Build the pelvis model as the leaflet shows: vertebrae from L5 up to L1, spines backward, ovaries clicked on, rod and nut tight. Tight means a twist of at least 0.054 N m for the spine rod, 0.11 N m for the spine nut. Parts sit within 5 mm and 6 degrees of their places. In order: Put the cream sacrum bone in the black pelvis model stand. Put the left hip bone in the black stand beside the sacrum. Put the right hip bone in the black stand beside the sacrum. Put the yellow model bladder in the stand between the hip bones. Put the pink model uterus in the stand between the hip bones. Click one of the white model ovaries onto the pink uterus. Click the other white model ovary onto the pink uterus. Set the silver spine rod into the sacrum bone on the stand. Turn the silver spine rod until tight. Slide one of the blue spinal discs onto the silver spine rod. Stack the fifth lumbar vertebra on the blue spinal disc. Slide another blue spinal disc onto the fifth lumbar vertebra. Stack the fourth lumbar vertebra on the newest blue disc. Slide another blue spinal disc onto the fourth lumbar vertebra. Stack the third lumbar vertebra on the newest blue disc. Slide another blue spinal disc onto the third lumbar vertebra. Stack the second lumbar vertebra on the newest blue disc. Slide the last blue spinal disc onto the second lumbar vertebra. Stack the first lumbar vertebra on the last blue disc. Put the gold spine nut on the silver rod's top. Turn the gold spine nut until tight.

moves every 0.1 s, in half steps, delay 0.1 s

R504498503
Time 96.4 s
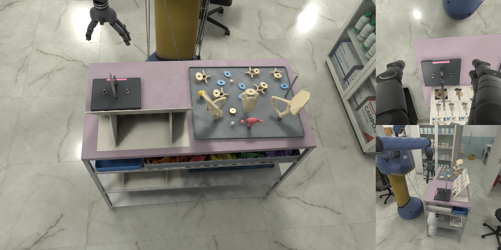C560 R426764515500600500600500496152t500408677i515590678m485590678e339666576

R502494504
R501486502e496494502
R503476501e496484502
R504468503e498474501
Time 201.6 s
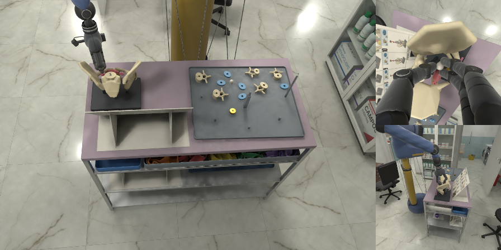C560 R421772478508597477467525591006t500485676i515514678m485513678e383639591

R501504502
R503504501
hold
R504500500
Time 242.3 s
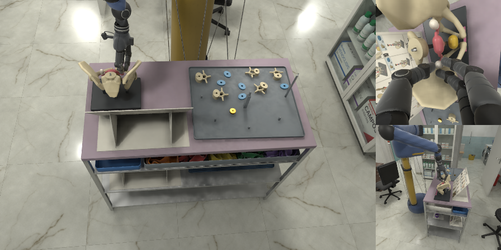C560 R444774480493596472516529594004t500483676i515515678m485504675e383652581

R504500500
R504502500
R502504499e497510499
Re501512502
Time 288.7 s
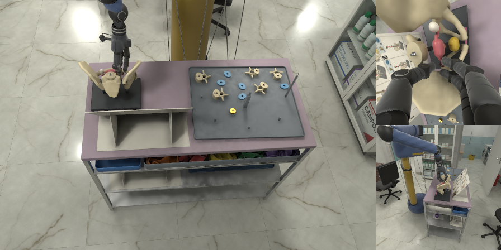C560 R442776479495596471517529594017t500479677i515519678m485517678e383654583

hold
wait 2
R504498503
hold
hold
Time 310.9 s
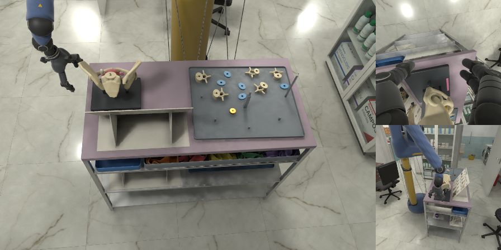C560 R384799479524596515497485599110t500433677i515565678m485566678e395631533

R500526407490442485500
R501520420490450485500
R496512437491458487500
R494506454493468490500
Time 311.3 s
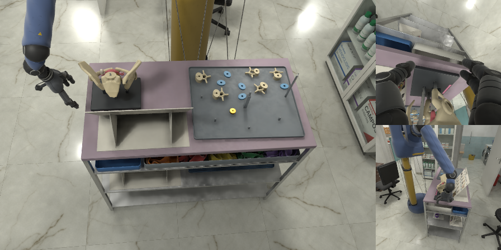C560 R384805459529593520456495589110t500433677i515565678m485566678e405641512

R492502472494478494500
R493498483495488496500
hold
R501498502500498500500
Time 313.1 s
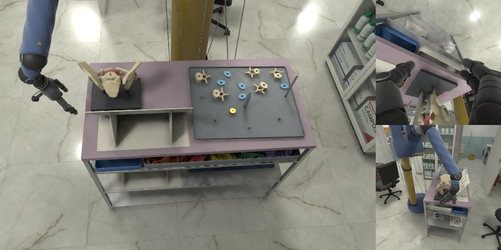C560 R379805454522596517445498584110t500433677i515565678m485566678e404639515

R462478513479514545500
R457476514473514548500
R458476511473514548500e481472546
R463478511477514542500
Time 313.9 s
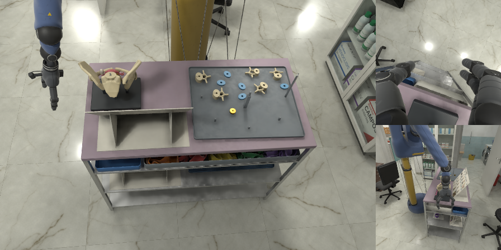C560 R363798456471595488461499592110t500433677i515565678m485566678e397625531

R500496504
hold
hold
hold
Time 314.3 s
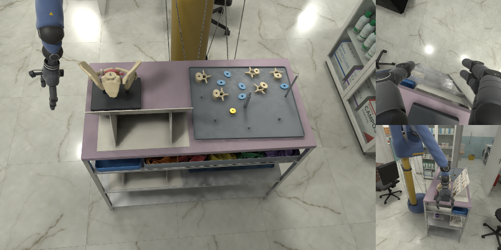C560 R362797456469594487462500592110t500433677i515565678m485566678e397625532

hold
R504498500
R504498498
hold
hold
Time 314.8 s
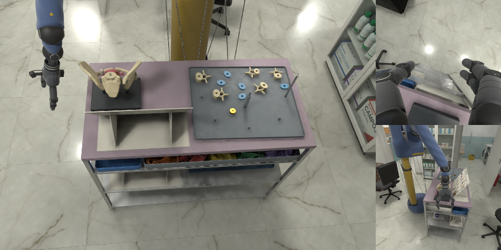C560 R362797456469594487462500592110t500433677i515565678m485566678e397625531

hold
R501496502498504501500t500492500i500508500m500507500
R501494502496512500500t500482500i500516500m500515501
R497494504493522499500t500476500i500520500m500523500
R496492505490530498500t500485500i500513500m500517500e494520506
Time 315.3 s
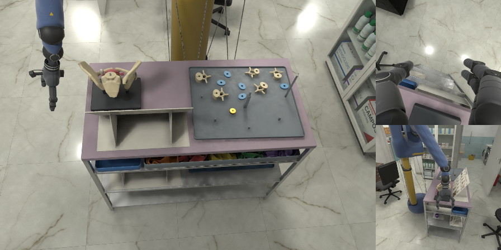C560 R362797456468594487467502595134t500420677i515577679m485577678e397626532

R494492506485542497500i500509500m500509500
R492490506482552496500t500497499i500505500
R491488505479560495500t500498500m500501500
R492488502479564495500e489530513
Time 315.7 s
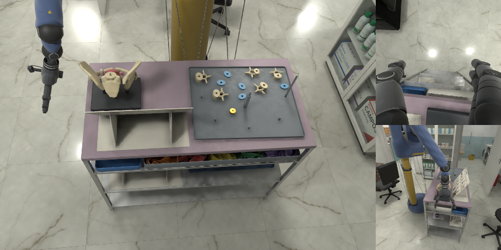C560 R360796457467593487495512599152t500409677i515589678m485590678e395627536

R491488505479564495500e488532515
R492488506478564496500e490530515
R492488506478564498500e491530514
R491488505478562496500e490532512
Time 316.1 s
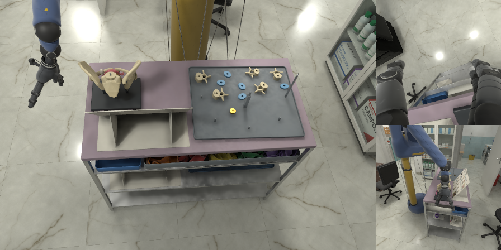C560 R358794457465593489542527587152t500408677i515590678m485591678e392631542

R491490505478562496500e492532511
R489488506476564497500e491534514
R491488505476562497500e492536511
R488486504476562497500e491536514
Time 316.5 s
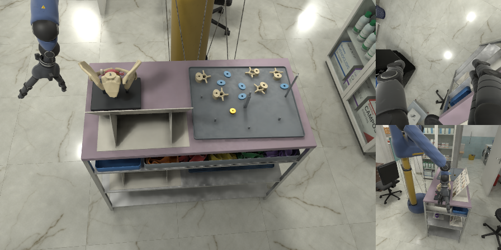C560 R355792458463592490577537552152t500408677i515590678m485591678e389636548

R489486506476562497500e493536513
R492488506474564498500e493536513
R494490506475562500500e495540512
R492488506474562498500e493540513
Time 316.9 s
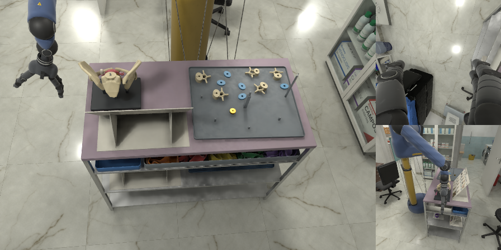C560 R352790460460591491592540503152t500408677i515590678m485591678e387642555

R491490505474562498500e497540511
R491488505474562498500e497538506
R493488504474562498500e498542510
R491488505472562499500e498542513
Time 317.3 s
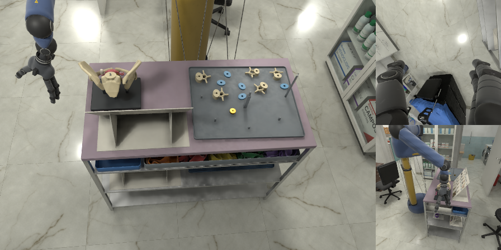C560 R350788461458590492579532448152t500408677i515590678m485591678e385651562

R491490505472562499500e498544510
R491490505472560499500e501542506
R493490504473558501500e501542506
R493490504475554500500
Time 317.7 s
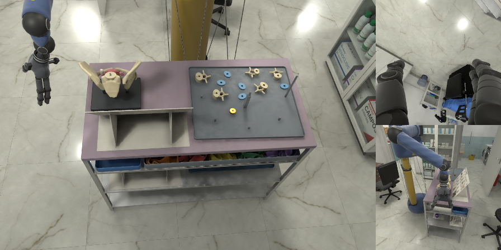C560 R347786462456589493547516413152t500408677i515590678m485591678e384659567

R495490503479544500500
R496492502484536499500
R499494503489524501500
R501494502494514501500
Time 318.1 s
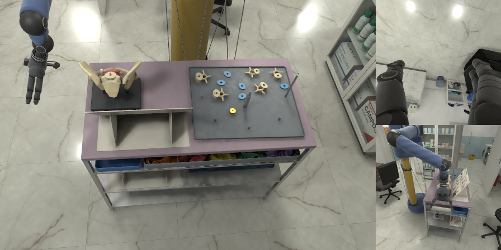C560 R345785462454589494517502402152t500408677i515590678m485591678e384664568

hold
R502496499498502501500
hold
hold
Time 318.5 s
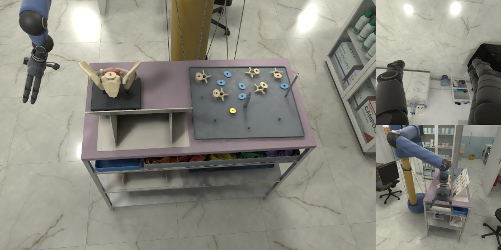C560 R345785462454588494513500401152t500408677i515590678m485591678e384664569

hold
hold
R504496500
R506496499
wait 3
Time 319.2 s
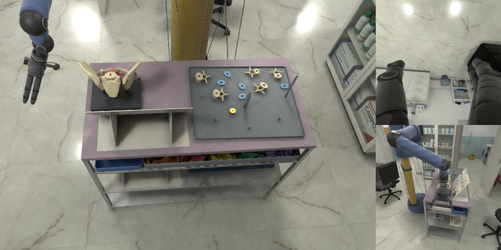C560 R345785462454588494513500401152t500408677i515590678m485591678e384664569

R506484503502500499500t500509500i500492500m500491500
R514470509501498497500t500512500i500488500m500488500e500502504
R531450515499498494500t500510499i500489499m500489499e497494520
R547434525500498491500t500508499i500490499m500490499e497486529
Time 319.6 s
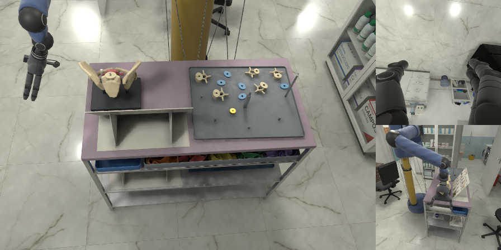C560 R348779464456589493514499401137t500419677i515579679m485579678e384663572

R567424532502498490500t500507500i500489500m500489500e498484530
R580424535501498488500t500507500i500489500m500489500e497482533
R588434537502498487500t500507500i500495500m500494500e499486528
R591440535502498487500t500507500i500497500m500496500e499488523
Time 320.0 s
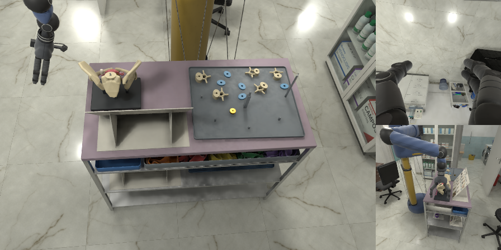C560 R364764472463593492516498401117t500428677i515567678m485567678e383658583

R592446533502498487500t500497500i500498500m500498500e500490518
R591452531502498487500t500502501i500493501m500493501e499482514
R595456529502498487500t500503499i500499500m500499500e498466505
R603460527502498487500t500506500i500497500m500497500e499454498
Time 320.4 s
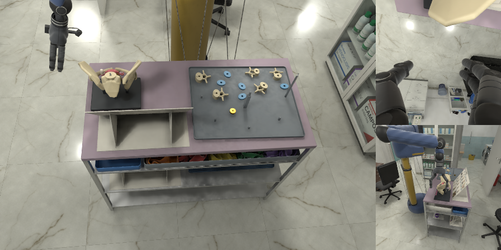C560 R380755478469595492517497402112t500429678i515564679m485563678e383655588

R604464526502500487500t500502499i500502499m500503499e500452491
R605470523502498487500m500502500e501460488
R609474517502498487500e501472481
R610480512502498487500e500478470
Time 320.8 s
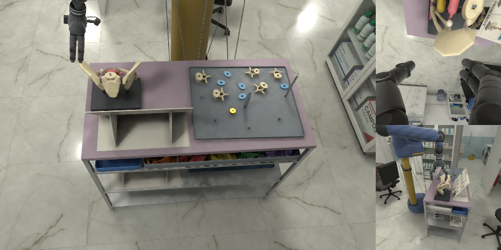C560 R405747484478597492518496402110t500433677i515565678m485565678e383644588

R614482510503498489500i500501500e502480461
R617486508502498490500e502482456
R620490504502496490500
R620492500502496490500
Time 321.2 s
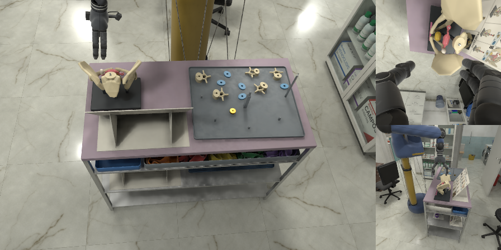C560 R426744486483598492519495402110t500433676i515565678m485565678e383640582

R616498493503498489500
R615502487503498489500
R615508487502498490500
R616514488501496493500
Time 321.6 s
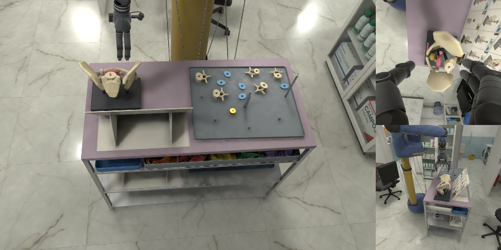C560 R453745485490599493521495402110t500433676i515565678m485565678e385640562

R613518483501496493500e519522399
R609522476502498492500e525526394
R607526471503498494500e531524391
R605528467502496495500e537522390
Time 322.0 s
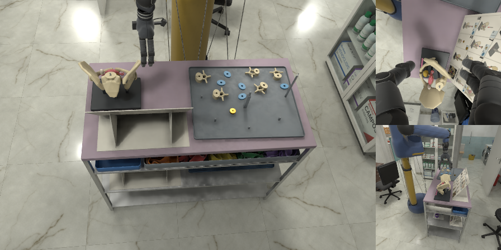C560 R476750480494600494523496403110t500433676i515565678m485565678e392644538

R604528465e542524392
R601530465500498496500e549516392
R599536465502498495500e554520397
R598538462e560514400
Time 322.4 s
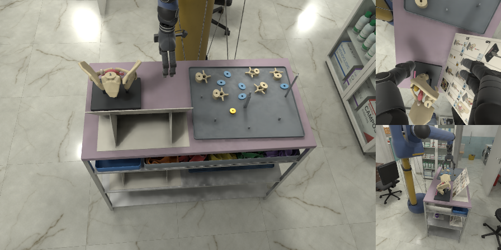C560 R498757472497600495524496403110t500433676i515565678m485565678e404648513

R590546461501496497500
R585544455501496497500
R579546449501498497500
R576550446501498497500
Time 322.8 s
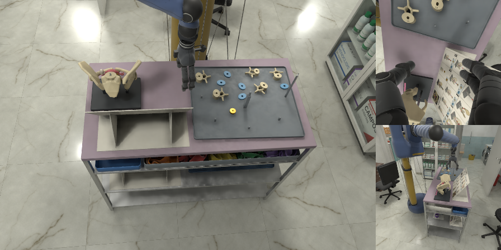C560 R515767463498600497526497404110t500433676i515565678m485565678e416652497

R576554446
R576558446499498498500e574522431
R572558444499498498500
R567556439499498498500
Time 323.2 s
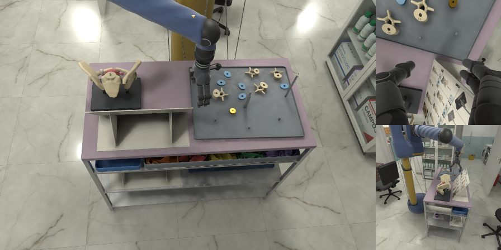C560 R534781449499600498528499404110t500433676i515565678m485565678e437659477

R559562444500498500500
R553564442500498500500
R548562445499498498500
R542558451499498498500
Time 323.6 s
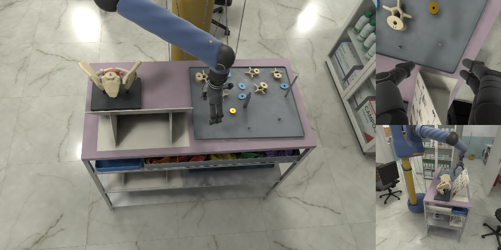C560 R546795436499600500529501404110t500433676i515565678m485565678e453666467

R530546466498498496500
R516532483
R503512494
hold
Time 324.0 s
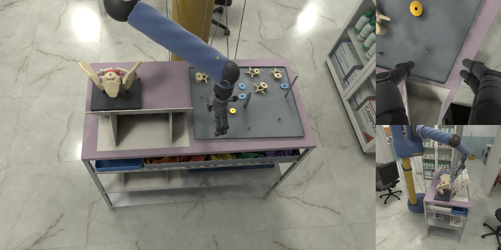C560 R551803431500600500530500405110t500433676i515565678m485565678e459670464

hold
hold
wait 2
R500498504
R497498506
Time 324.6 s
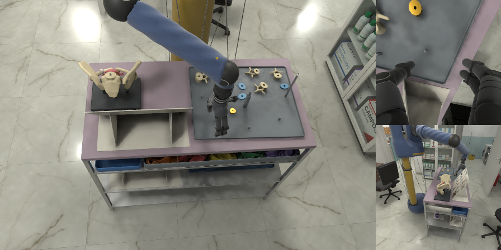C560 R551803431500600500530500405110t500433676i515565678m485565678e459670464

hold
R500496504
hold
hold
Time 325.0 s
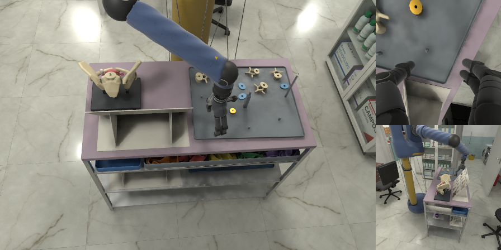C560 R550803431500600500530499405110t500433676i515565678m485565678e458670464

R492496493
R484498479503500501500
R476498454e507494496
R473498428503500501500
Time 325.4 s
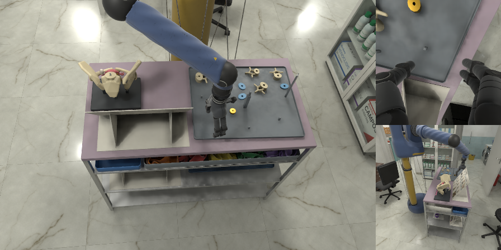C560 R548804428500600501530501405110t500433676i515565678m485565678e459669464

R477498410504500500500
R484498402504502500500
R482498394503502501500
R475498398503502501500
